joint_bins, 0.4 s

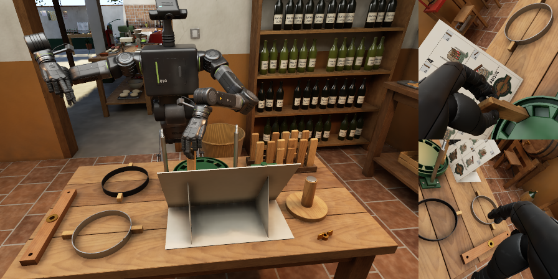R joints 55 75 -18 103 99 -92 -15, 411 -391 381, 0 0 -100, 77 64 0, 96, tips 15 -12 123, 23 106 124, 6 106 125, -10 40 66, -21 39 60. L joints 60 26 -51 90 47 -74 18, 575 80 192, 2 -1 -100, -87 49 -3, 10, tips 14 -32 124, 24 -57 125, 5 -57 125, -10 -43 56, -22 -42 51. Torso joints 297. Base. Camera 1398 84 664, -89 7 -45, 9 100 -2

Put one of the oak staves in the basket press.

129 128 128 128 128 128 128 255 128 128 128 128 128 128 128 128 128 128 128 128 128 128 128 140 156 142 133 159 119 108 67 129 133 129 128 120 128 128 120 128 128 130 133 128 129 132 128 128 128 128
